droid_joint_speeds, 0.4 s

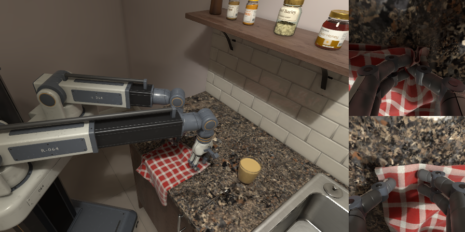R joints -26 88 259 0 -88 158, 658 129 18, 0 -1 -100, -66 -75 1, 30, tips 0 -24 145, 12 22 146, -12 23 146. L joints 8 87 66 1 -88 -146, 530 234 25, -1 -2 -100, 74 67 -2, 0, tips 0 9 144, 12 -2 145, -12 -2 146. Torso joints 692. Camera 646 -485 744, -14 78 -61, 98 19 2

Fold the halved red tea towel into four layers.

[0.01, 0.00, -0.014, 0.00, 0.00, -0.01, 0.86, 0.000, 0.009, -0.001, 0.000, -0.013, 0.000, 0.000, -0.013, 0.000, 0.00, 0.00, 0.000, 0.00, 0.00, 0.00, 1.00, 0.000, 0.000, 0.000, 0.000, 0.000, 0.000, 0.000, 0.000, 0.000, 0.000]
